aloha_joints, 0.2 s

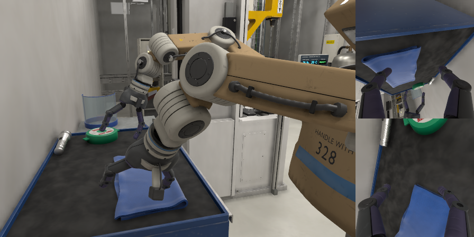R joints -41 140 35 77 -54 23 -71, 549 -452 92, 43 -4 -90, -86 -30 -40, 105, tips 0 -62 147, 0 60 148. L joints 110 -7 -95 52 -54 18 -19, 532 -107 86, 28 -57 -78, 96 9 28, 104, tips 0 61 147, 0 -60 148. Torso joints 458. Camera 556 364 355, -23 -93 -27, -97 24 -1
[1.913, -0.128, -1.664, 0.911, -0.937, 0.310, -0.328, 0.83, 0.000, 0.061, 0.147, 0.000, -0.060, 0.148, -0.707, 2.452, 0.610, 1.345, -0.949, 0.398, -1.234, 0.83, 0.000, -0.062, 0.147, 0.000, 0.060, 0.148, 0.458]

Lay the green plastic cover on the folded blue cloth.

[1.936, -0.056, -1.619, 1.032, -0.973, 0.278, -0.293, 1.00, 0.000, 0.072, 0.147, 0.000, -0.074, 0.147, -0.681, 2.409, 0.594, 1.339, -0.934, 0.364, -1.399, 1.00, 0.000, -0.073, 0.147, 0.000, 0.074, 0.146, 0.457]
